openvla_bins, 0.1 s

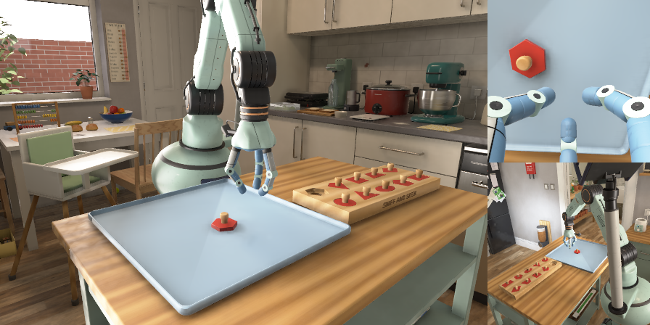R 22 53 767, 0 96 26, 97 -6 23, 33, tips 0 -25 146, 21 12 147, -22 12 146. Base. Camera 1224, 0 -97 -26

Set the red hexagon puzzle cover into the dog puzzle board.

116 131 125 128 130 127 59 128 128 128 128 128 128 128 128 128 128 128 128
